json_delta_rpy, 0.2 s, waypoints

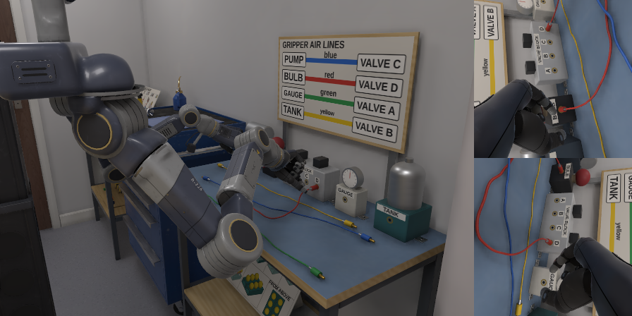R 587 -146 107, 59 -39 -71, 56 83 1, 14, tips 15 26 124, 15 68 125, 6 43 73, -10 41 65, -22 39 60. L 604 219 107, 59 38 -71, -54 84 -1, 15, tips 15 -26 124, 15 -68 125, 6 -43 73, -10 -41 66, -21 -40 59. Base. Camera -54 -874 495, 49 82 -30, 86 -52 -2

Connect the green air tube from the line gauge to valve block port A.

{"right": {"position": {"x": -20.4, "y": -30.6, "z": -3.6}, "rotation": {"roll": -0.5, "pitch": 0.5, "yaw": -9.5}, "thumb": {"thumb_x": -0.1, "thumb_y": 0.1, "thumb_z": 0.0}, "index": {"index_x": -0.2, "index_y": -0.4, "index_z": -0.1}, "middle": {"middle_x": 0.1, "middle_y": 0.1, "middle_z": 1.4}, "ring": {"ring_x": 0.0, "ring_y": -1.0, "ring_z": 0.5}, "little": {"little_x": 0.1, "little_y": 0.5, "little_z": -0.3}}, "left": {"position": {"x": -23.2, "y": 5.6, "z": -2.5}, "rotation": {"roll": 0.5, "pitch": 0.0, "yaw": 9.0}, "thumb": {"thumb_x": -0.2, "thumb_y": 0.1, "thumb_z": 0.0}, "index": {"index_x": -0.1, "index_y": 0.7, "index_z": -0.4}, "middle": {"middle_x": -0.3, "middle_y": -0.9, "middle_z": 1.0}, "ring": {"ring_x": 0.0, "ring_y": 0.8, "ring_z": -0.1}, "little": {"little_x": 0.0, "little_y": 1.0, "little_z": 1.0}}, "base": {"forward": 0.1, "left": -0.1, "turn_left": 0.0}}
